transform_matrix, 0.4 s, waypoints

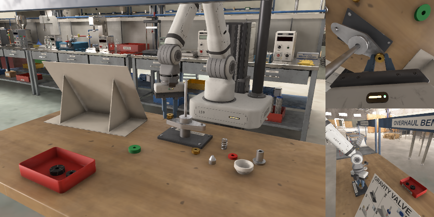R 458 -51 84, 0 0 -100, 65 -76 0, 27. Base. Camera 1275 421 420, -81 -50 -31, -52 85 -1
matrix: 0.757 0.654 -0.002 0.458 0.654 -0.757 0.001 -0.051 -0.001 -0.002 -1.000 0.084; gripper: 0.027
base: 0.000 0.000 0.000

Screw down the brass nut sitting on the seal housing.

matrix: 0.756 0.655 -0.002 0.458 0.655 -0.756 0.001 -0.051 0.000 -0.002 -1.000 0.086; gripper: 0.042
